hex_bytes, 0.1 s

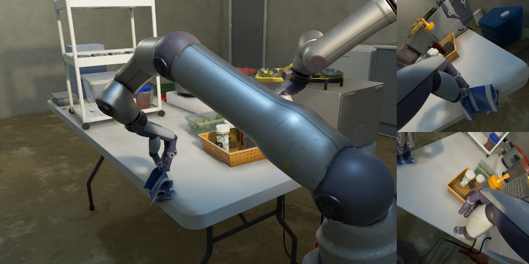R 245 324 968, 12 98 -18, -54 21 81, 35, tips 17 26 137, 25 77 138, 5 77 138, -14 78 134. L -109 409 908, 2 100 2, -83 3 -56, 0, tips 16 -41 137, 23 -55 138, 6 -54 137, -12 -53 134. Camera 481, -1 32 95, 100 3 0

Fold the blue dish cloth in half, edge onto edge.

800800800800800800AA18008008008008008008008008008008008008027C27A78007FC76DFF3800800800800800800800800800800800800
